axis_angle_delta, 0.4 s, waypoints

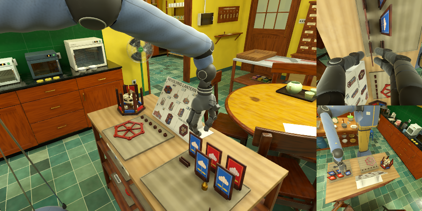R 870 -634 194, -1 0 -100, -98 22 1, 27, tips 0 -25 177, 15 24 178, -15 24 178. Base. Camera 307 -1088 679, 52 72 -45, 80 -60 -5

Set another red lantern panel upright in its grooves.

position: -0.8 -7.8 -0.8; rotation: -0.05 0.00 1.00 11.3; gripper: 2.8; thumb: 0.0 0.0 0.0; index: 0.0 0.1 0.0; middle: 0.0 0.0 0.0
base: 0.0 0.0 0.0
